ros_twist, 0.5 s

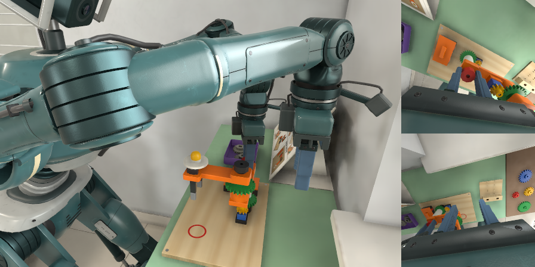R 540 -92 990, 0 0 -100, -1 -100 0, 50. L 437 108 884, -1 0 -100, 22 -97 0, 30. Base. Camera 483 -530 1253, -23 88 -42, 97 25 0

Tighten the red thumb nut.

right_twist: {linear: {x: 0.000, y: 0.000, z: 0.000}, angular: {x: 0.00, y: 0.00, z: 0.00}}
right_gripper: {position: 0.050}
left_twist: {linear: {x: -0.001, y: 0.000, z: 0.000}, angular: {x: -0.01, y: -0.02, z: -2.01}}
left_gripper: {position: 0.022}
cmd_vel: {linear: {x: 0.000, y: 0.000}, angular: {z: 0.000}}
